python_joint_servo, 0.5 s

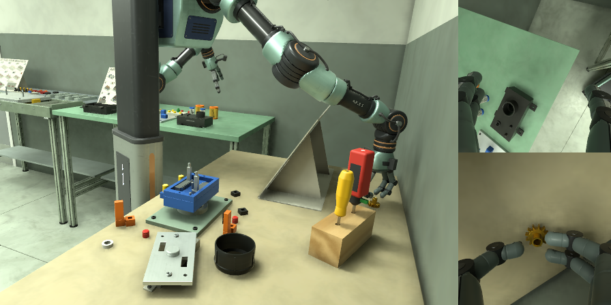R joints 2 50 49 56 -67 -19, 332 -658 30, -1 1 -100, 97 -24 -1, 23, tips 0 -21 130, 12 20 130, -12 20 131. L joints 1 10 134 9 -105 53, 462 258 283, 47 0 -88, -62 -71 -33, 126, tips 0 75 145, 12 -74 147, -12 -74 147. Torso joints 880. Base. Camera -616 -1052 418, 64 72 -28, 75 -65 5
right.servo_j([0.035, 0.873, 0.860, 0.985, -1.175, -0.332])
right.gripper.move(0.023)
right.move_thumb(0.000, -0.021, 0.130)
right.move_index(0.012, 0.020, 0.130)
right.move_middle(-0.012, 0.020, 0.131)
left.servo_j([0.010, 0.179, 2.331, 0.165, -1.841, 0.918])
left.gripper.move(0.126)
left.move_thumb(0.000, 0.075, 0.145)
left.move_index(0.012, -0.074, 0.147)
left.move_middle(-0.012, -0.074, 0.147)
torso.move(0.880)
base.move(0.000, 0.000, 0.000)

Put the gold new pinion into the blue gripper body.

right.servo_j([0.099, 0.828, 0.755, 0.940, -1.141, -0.390])
right.move_thumb(0.000, -0.020, 0.130)
